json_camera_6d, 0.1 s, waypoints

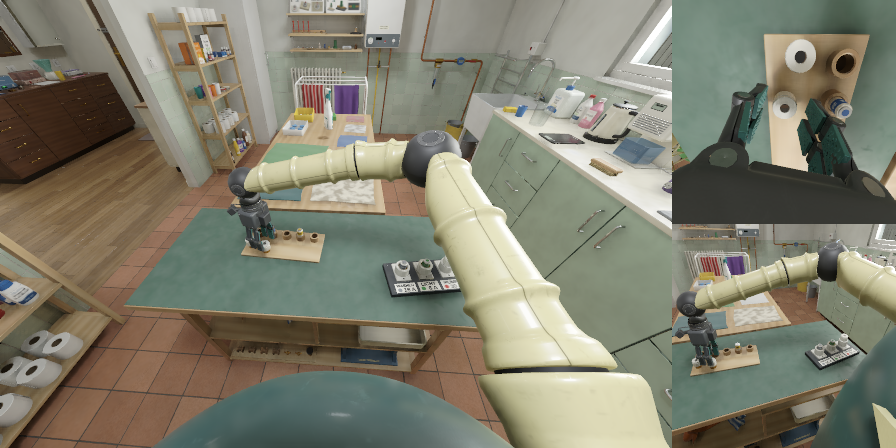R -258 54 787, 0 73 68, 40 -62 67, 52. Camera 645, 0 -73 -68
{"arm": {"position": [-0.258, 0.054, 0.787], "rotation": [-0.917, -0.272, 0.290, 0.398, -0.621, 0.675], "gripper": 0.052}}

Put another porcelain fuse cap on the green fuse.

{"arm": {"position": [-0.257, 0.064, 0.797], "rotation": [-0.916, -0.273, 0.295, 0.402, -0.624, 0.670], "gripper": 0.052}}
